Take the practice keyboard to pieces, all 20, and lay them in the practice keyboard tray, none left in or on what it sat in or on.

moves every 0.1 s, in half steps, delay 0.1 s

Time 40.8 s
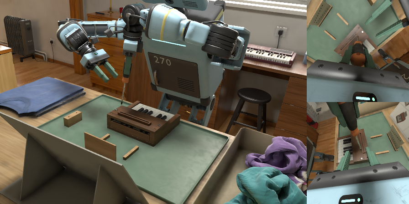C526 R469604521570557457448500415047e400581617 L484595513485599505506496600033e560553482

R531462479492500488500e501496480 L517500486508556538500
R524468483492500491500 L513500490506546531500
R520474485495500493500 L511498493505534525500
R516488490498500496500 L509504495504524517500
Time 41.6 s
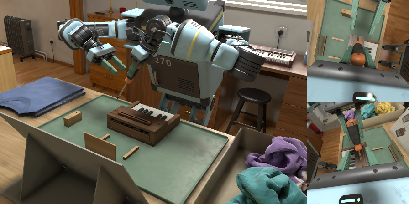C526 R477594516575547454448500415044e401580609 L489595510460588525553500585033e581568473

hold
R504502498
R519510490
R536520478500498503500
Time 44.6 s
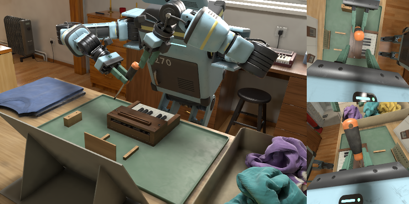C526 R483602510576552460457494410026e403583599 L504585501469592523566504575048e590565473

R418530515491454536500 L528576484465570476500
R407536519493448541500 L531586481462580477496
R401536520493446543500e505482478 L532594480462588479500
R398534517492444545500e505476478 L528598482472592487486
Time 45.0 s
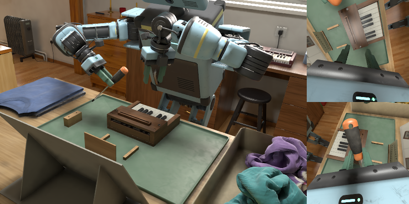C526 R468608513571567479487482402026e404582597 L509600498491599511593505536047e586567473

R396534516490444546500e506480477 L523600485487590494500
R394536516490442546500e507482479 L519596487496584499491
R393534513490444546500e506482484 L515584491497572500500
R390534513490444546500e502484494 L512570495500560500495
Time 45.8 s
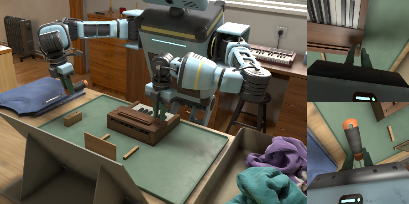C526 R423623519519598506572490431026e405576592 L516633493500600500578500438019e590584472

R459594503496478517500
R480596502498490509500e500532503 L500502500500500500497
R494572501 L498500499500500500497
R500540500 L500500500
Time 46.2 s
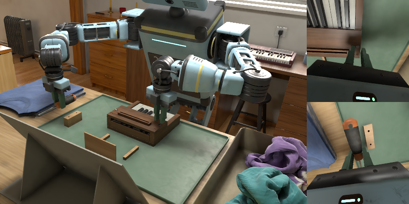C526 R412643520503600505584500446026e405583594 L517635493500600500574500433016e591585472

hold
hold
hold
hold
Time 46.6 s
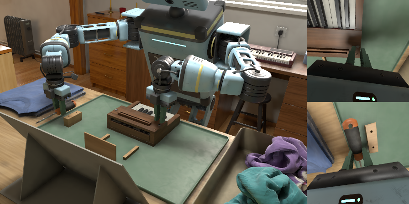C526 R413646520503600504584500446026e405584594 L517635493500600500574500433016e591585472

hold
R498518499495500503500
R498536499492498506500
R500542500
R500536500
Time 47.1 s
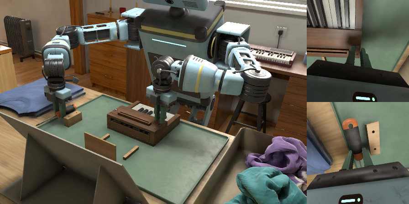C526 R412651519500600501585500447026e405586595 L517635493500600500574500433016e591585472

R500526500
R500516500
R500508500
hold
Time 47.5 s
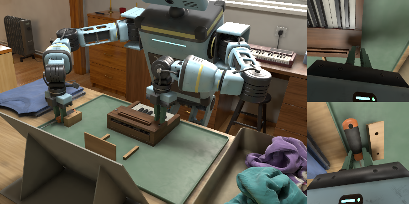C526 R412656519500600501585500447026e405588595 L517635493500600500574500433016e591585472

hold
R500500500500502500510
R500500500498502499506
hold
R499500502499500502497
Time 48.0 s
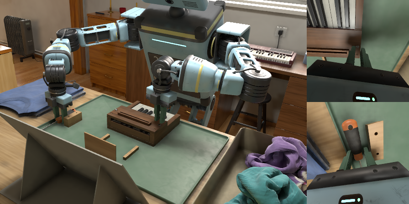C526 R412656519501600500584500446032e405589595 L517635493500600500574500433016e591585472

R500500500
hold
R501494498
R501484498
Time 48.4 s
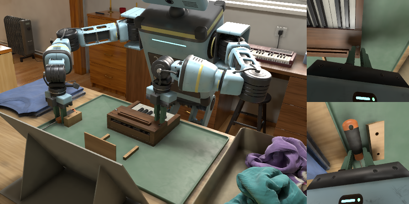C526 R412656519500600500584500446030e405589595 L517635493500600500574500433016e591585472

R500470500
R500456500500500500503
R503442500501504498500
R508426499501514498500e497464500
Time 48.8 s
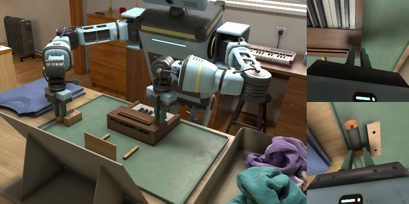C526 R412649519500600500584500446033e405585596 L517635493500600500574500433016e591585472

R518434500500532500500e497466500
R531460500500552500500e500480497
R544482500502568501500
R554482498502584501500
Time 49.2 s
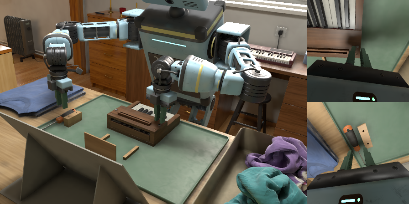C526 R418637519500600500565500424033e404580595 L517635493500600500574500433016e591584473

R558482499500592500500
R558480499500594500500e504490485
R558480499500596500500e504488485
R560482500502596501500e508490478
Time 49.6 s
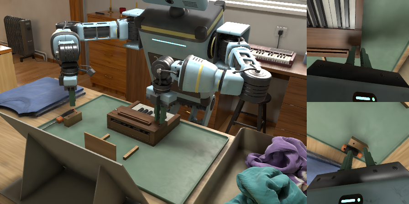C526 R428634519500600500512500401033e405579593 L517635493500600500574500433016e591585472

R560482500502596501500e509492476
R558480499499596502500e509492476
R558482499500596500497e510492475
R555488499500596500500e512494473
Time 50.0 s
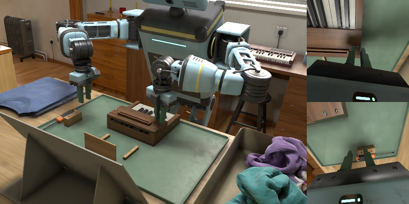C526 R443629519500600499437499422033e407577587 L517635493500600500574500433016e591585472

R550498499500598500500e511498478
R544506500500602500497e511502478
R543510499500602500500e512504476
R543512499500604500497e512506476
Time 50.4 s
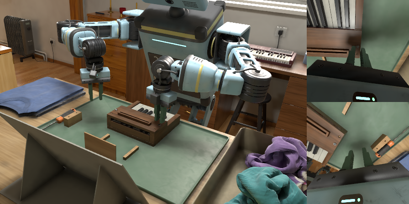C526 R452629519500600500403500476027e409576584 L517635493500600500574500433016e591585472

R544512500500604500500e512506479 Le500492500
R543514502500604500497e512506479
R541512500500602500500e513506477
R538512501500596500500e512508479
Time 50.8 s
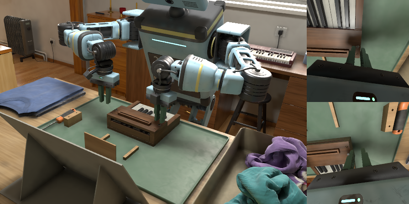C526 R462632520500600500418500558021e413578578 L517635493500600500574500433016e591584472

R535510498500586500500e512506482
R530508499500574500497
R524506499500560500500
R517508501500546500500
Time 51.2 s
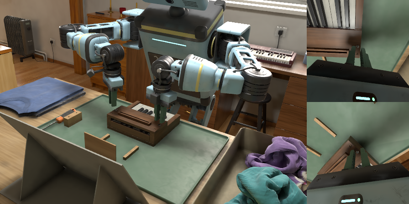C526 R469633519500600500460500592018e415579574 L517635493500600500574500433016e591583473

R511504499500530500500
R508500499500518500500
hold
R500500500
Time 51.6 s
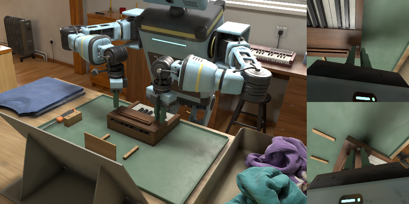C526 R472634519500600500485500599018e416580573 L517635493500600500574500433016e591584473

hold
hold
R499516502500508500500 L500502500500506500500
R500530503500514500500 L500504500500514500500
R500530503500510500500 L499508502500526500500
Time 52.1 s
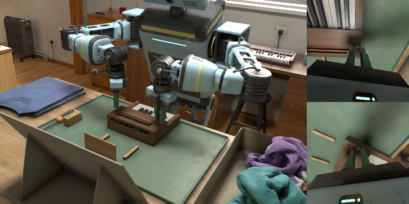C526 R472636519500600500487500599018e416581573 L517635493500600500573500432016e591584473

R499518502 L499512502500538500500
L502514501500544500500
L502514501500542500500
L502510501500532500500
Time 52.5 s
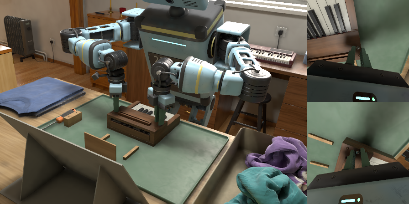C526 R472640520500600500492500600018e416583573 L517638493500600500554500416016e591585473

L499508502500522500500
L500508500500512500500
R500502500500500500482 L500510500500504500484
hold
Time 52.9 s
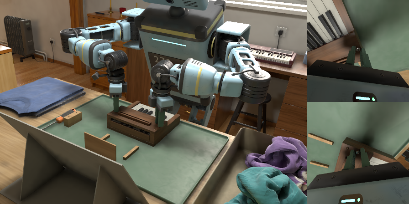C526 R472640520500600500492500600018e416583573 L517640494500600500537500407016e591586473

hold
hold
R500502500500492500500 L500500500500492500500
R500502500500452500500e498492499 L500500500500450500500
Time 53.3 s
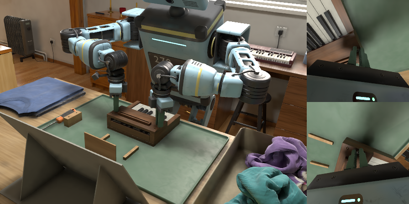C526 R472640520500600500492500600010e416583573 L517640493500600500537500407009e591586473

R500502500500408500500 L500500500500408500500e501504498
R500502500500388500500 L500500500500388500500
R500500500500382500500 L500500500500382500500
R500500500500382500500e499494502 L500500500500382500500
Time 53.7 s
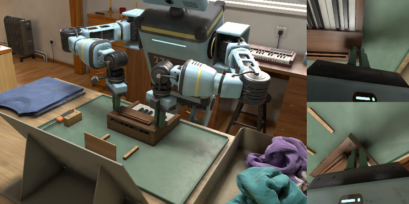C526 R472640520500600500440500580010e416582573 L517640494500600500581500442009e591587473

R500500500501382498500 L500500500500382500500
R500500500501382498500 L500500500500384500500e502504501
R499500502500382500500 L500500500500382500500
R499500502498382499500e499492502 L500500500500382500500
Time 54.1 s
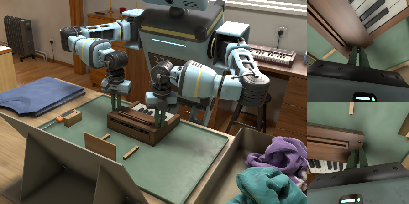C526 R472640520500600500400500506010e416581573 L517640494500600500597500524009e591589473

R499500502501382498500 L500500500500382500500
R499500502500384500500 L500500500500384500500e500506500
R497500500500382500500 L502500501500382500500
R497500500500382500500e501492498 L502500501500382500500
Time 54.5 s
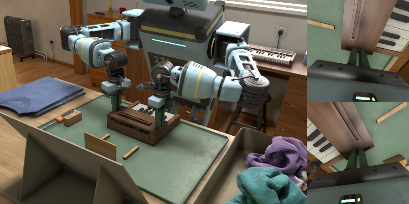C526 R472640520500600499440500420010e416580573 L517640493500600500534500594009e591591473

R497500500500382500500 L502500501500382500500
R497500500500384500500 L502500501501382498500
R497500500499384502500e501494498 L502500501501384498500e499508502
R497500500499382502500 L502500501501382498500
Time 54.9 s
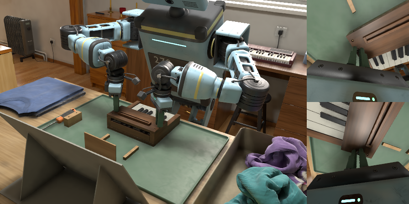C526 R472640520501600500522500402010e416579573 L517640493500600500449500586009e591593474

R498500499500382500500 L502500501500382500500
R498500499500382500500e500496500 L502500501500382500500e500510503
R498500499500382500500 L502500501500384500500
R498500499498382499500 L500500503501382498500
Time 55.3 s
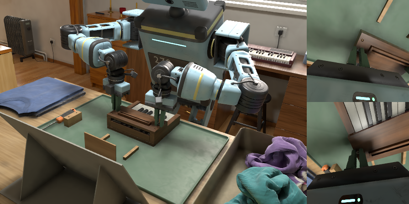C526 R472640520500600500584500445010e416579573 L517640493500600499404500527009e591595474

R498500499498392499500e499496502 L500500503503390500500e499510502
R498500499500432500500 L500500503502432501500
R498500499500474500510 L500500503500476500510
R498500499499496502507 L500500503500496500508
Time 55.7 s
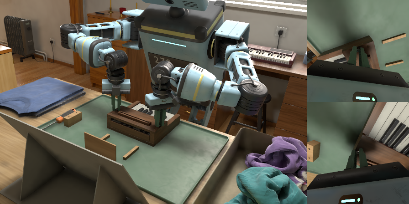C526 R472640520500600500599500515010e416578573 L517640493500600500410500456009e591597475

hold
hold
R501500498500508500500 L501502498500508500500
R500500500500548500500 L500502500500548500500
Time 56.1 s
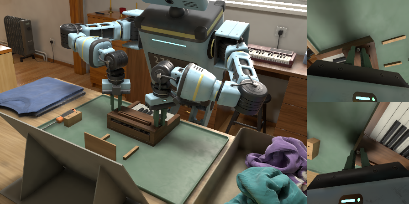C526 R472640520499600500599501516017e416578573 L517640494500600500411500455017e591597475

R500502500500592500500 L500500500500592500500
R500502500500614500500e499502502 L498500499500614500500
R500500500500618500500 L498500499500618500500
R500500500499618502500 L500500500500618500500e501484496
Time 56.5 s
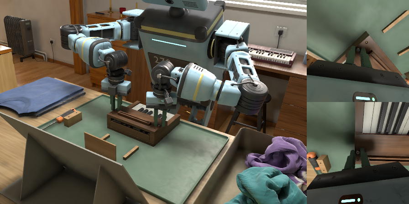C526 R472640520500600500592500461017e416579573 L517640494500600500400500509017e591596474

R500500500499618502500e500500500 L500500500500618500500
R500500500500618500500 L500498500500618500500
R498500499500618500500 L500500500500616500500
R500502500500618500500e500502500 L500502500500618500500
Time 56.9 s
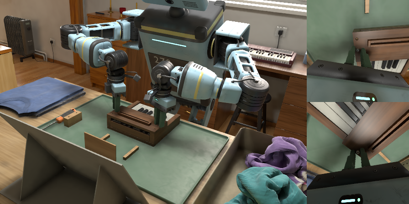C526 R472640520500600499530499404017e416579573 L517640494500600500443500582017e591593474

R500500500500618500500 L500500500500618500500
R500500500502618501500 L500498500500618500500
R500500500502618501500e501502498 L500500500500618500500e500486497
R500500500500616500500 L500500500500618500500
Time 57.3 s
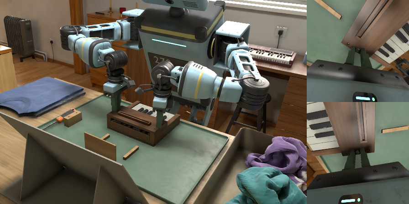C526 R472640520500600500445500416017e416580573 L517640494500600500526500596017e591592473

R500500500500616500500 L500500500500618500500
R500500500500618500500e500502500 L500500500500616500500
R500500500500618500500 L500500500500618500500
R500500500500618500500 L500500500499618502500e501486498
